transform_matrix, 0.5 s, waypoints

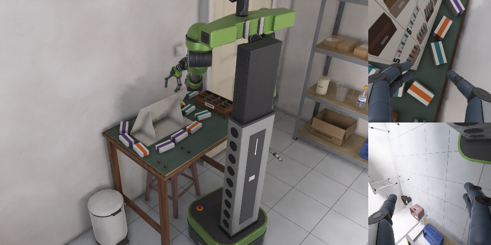R -98 -268 677, -64 -17 -75, 73 18 -66, 126, tips 0 -75 146, 12 74 147, -12 74 147. L 644 39 1008, -5 44 -90, 92 38 13, 69, tips 0 44 145, 12 -43 147, -12 -42 146. Base. Camera -1218 1221 2168, 68 -48 -55, -57 -82 0
right matrix: -0.246 0.732 -0.635 -0.098 0.969 0.179 -0.169 -0.268 -0.010 -0.657 -0.753 0.677; gripper: 0.126; thumb: 0.000 -0.075 0.146; index: 0.012 0.074 0.147; middle: -0.012 0.074 0.147
left matrix: -0.396 0.917 -0.055 0.644 0.817 0.379 0.435 0.039 0.420 0.127 -0.899 1.008; gripper: 0.069; thumb: 0.000 0.044 0.145; index: 0.012 -0.043 0.147; middle: -0.012 -0.042 0.146
base: 0.000 0.000 0.000

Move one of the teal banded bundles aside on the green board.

right matrix: -0.246 0.732 -0.635 -0.098 0.969 0.179 -0.169 -0.268 -0.010 -0.657 -0.754 0.677
left matrix: -0.666 0.744 -0.049 0.673 0.745 0.667 0.020 0.145 0.047 -0.023 -0.999 0.879; index: 0.012 -0.043 0.146; middle: -0.012 -0.043 0.146
